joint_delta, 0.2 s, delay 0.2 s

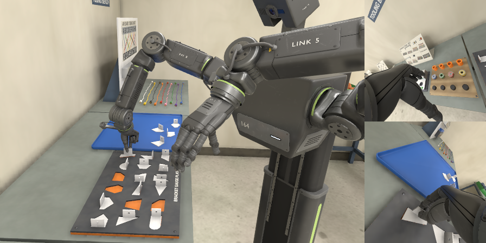R joints -48 124 -4 104 93 -63 159, 334 -510 39, 2 8 -100, -66 -75 -7, 0, tips 13 32 104, 20 42 105, 6 44 105, -9 36 47, -18 36 43. L joints 142 40 -121 125 87 -66 83, 459 116 324, 0 0 -100, -100 0 0, 81, tips 13 10 103, 18 -89 104, 3 -90 105, -11 -90 102, -24 -88 86. Torso joints 761. Base. Camera 756 485 571, -54 -77 -35, -82 56 4

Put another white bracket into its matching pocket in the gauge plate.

R468525512501484494544501t502513495i498493497m499495497r500499500l500500500 B500500500
